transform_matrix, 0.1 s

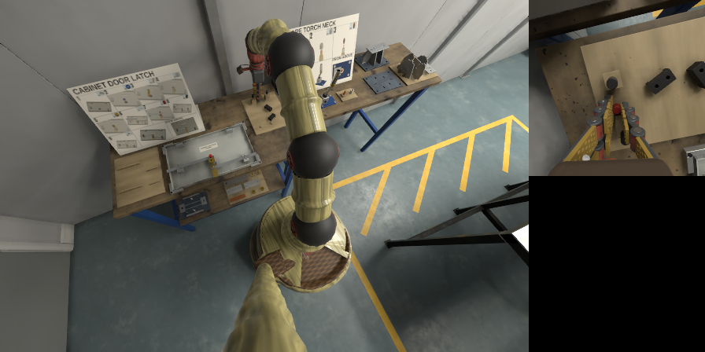R 745 -150 33, -1 0 -100, -97 26 0, 12. Base. Camera 33 164 752, 35 -17 -92, -44 -90 0
matrix: -0.262 -0.965 -0.006 0.745 -0.965 0.262 -0.004 -0.150 0.005 0.005 -1.000 0.033; gripper: 0.012
base: 0.000 0.000 0.000

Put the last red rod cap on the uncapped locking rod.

matrix: -0.262 -0.965 -0.004 0.746 -0.965 0.262 -0.004 -0.150 0.005 0.003 -1.000 0.044; gripper: 0.006
